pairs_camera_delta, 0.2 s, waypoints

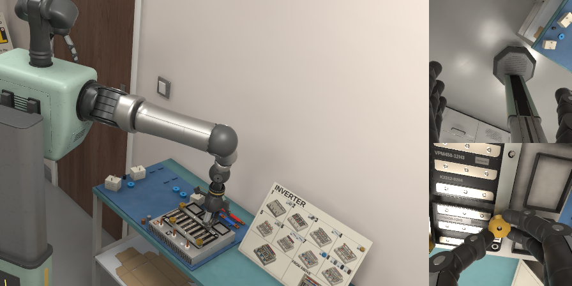R -14 311 1806, -14 87 48, 51 -35 79, 12, tips 0 -16 144, 23 11 146, 0 14 146, -23 96 134. L -613 -350 1864, -14 86 49, 94 28 -22, 126, tips 0 76 145, 23 -74 147, 0 -74 147, -23 -74 147. Base. Camera 1239, 14 -86 -49

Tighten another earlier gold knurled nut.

R: position x=-2 y=+0 z=+0 rotation rx=-1.2 ry=+8.4 rz=+4.3 grip=-12 thumb thumb_x=+0 thumb_y=+19 thumb_z=-9 index index_x=+0 index_y=-16 index_z=-7 middle middle_x=+0 middle_y=-16 middle_z=-7 ring ring_x=+0 ring_y=-7 ring_z=+5 | L: position x=-1 y=+0 z=+1 rotation rx=+0.0 ry=+0.0 rz=-0.1 | base forward=+0 left=+0 turn_left=+0.0
